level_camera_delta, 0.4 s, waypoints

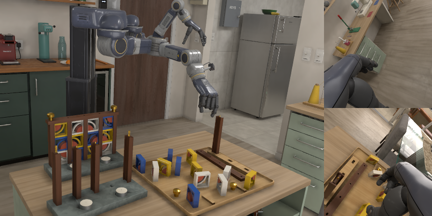R 215 379 1273, 0 100 0, 61 0 -80, 30, tips 15 16 124, 15 77 125, 6 44 74, -10 40 66, -22 39 60. L 200 160 1935, 0 100 0, -100 0 9, 96, tips 15 12 123, 21 -106 124, 4 -106 125, -13 -107 122, -28 -104 102. Base. Camera 604, 2 28 96, 100 -7 0

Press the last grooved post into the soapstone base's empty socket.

R567502555500501499501t500500500i500500500m500500500r500500500l500500500 L500500500 B500500500
